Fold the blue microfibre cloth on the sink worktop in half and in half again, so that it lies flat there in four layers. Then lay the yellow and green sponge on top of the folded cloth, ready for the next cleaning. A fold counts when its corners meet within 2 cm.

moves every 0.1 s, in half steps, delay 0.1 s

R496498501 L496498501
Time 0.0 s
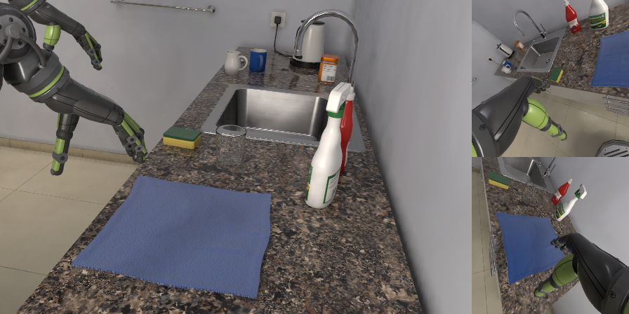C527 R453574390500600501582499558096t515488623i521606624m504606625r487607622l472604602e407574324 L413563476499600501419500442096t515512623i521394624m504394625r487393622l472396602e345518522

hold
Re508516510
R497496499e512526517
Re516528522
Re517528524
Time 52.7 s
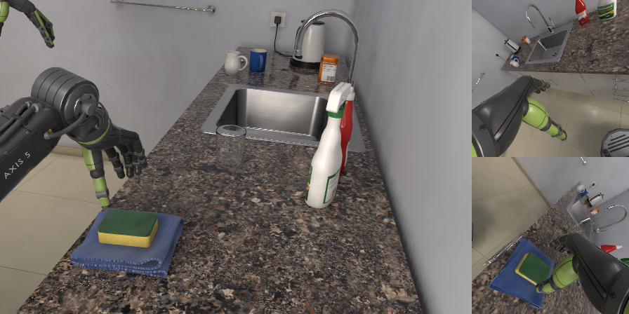C527 R454591404518598500504500600088t515495624i521598625m504599625r488599621l472598606e408578326 L382555488499600501419500442096t515512623i521394624m504394625r487393622l472396602e320515537

R462434494
R466450495
R478472497
R489490500498500501500
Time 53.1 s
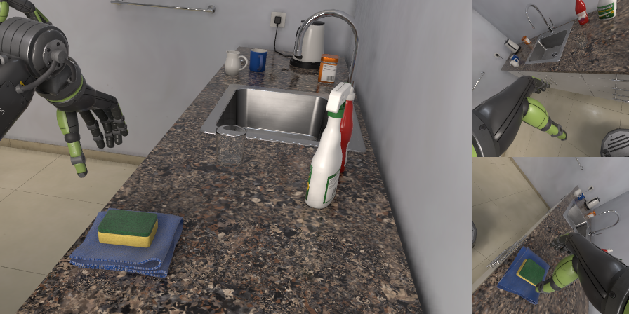C527 R446577402518598500504499600088t515495624i521598625m504599625r488599621l472598606e409572326 L382555488499600501419500442096t515512623i521394624m504394625r487393622l472396602e320515537

hold
R498498501
hold
hold
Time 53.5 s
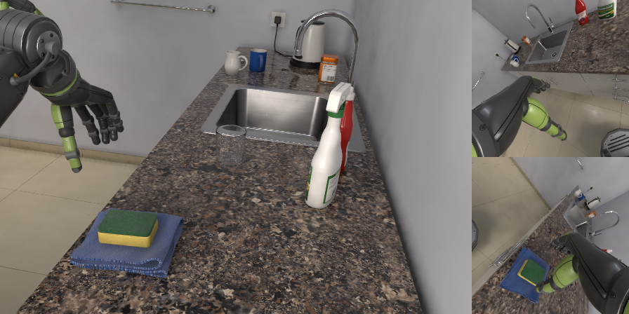C527 R445576402517598499504500600088t515495624i521598625m504599625r488599621l472598606e410571325 L382555487499600501419500442096t515512623i521394624m504394625r487393622l472396602e320515537

hold
hold
hold
hold
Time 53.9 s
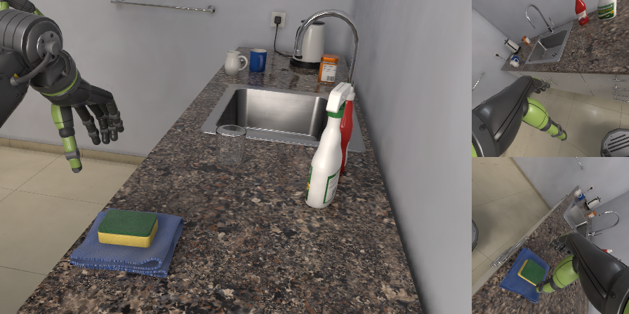C527 R445576402517598499504500600088t515495624i521598625m504599625r488599621l472598606e410571325 L382555487499600501419500442096t515512623i521394624m504394625r487393622l472396602e320515537

hold
hold
hold
hold
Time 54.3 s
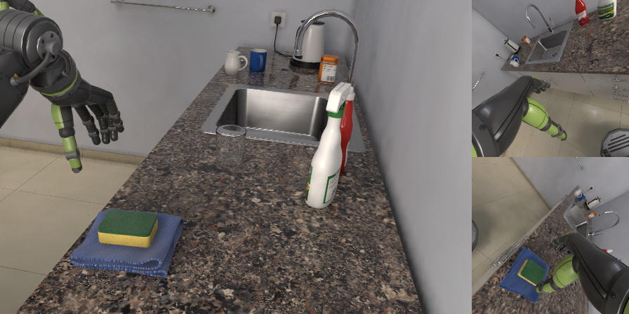C527 R445576402517598499504500600088t515495624i521598625m504599625r488599621l472598606e410571325 L382555488499600501419500442096t515512623i521394624m504394625r487393622l472396602e320515537

done
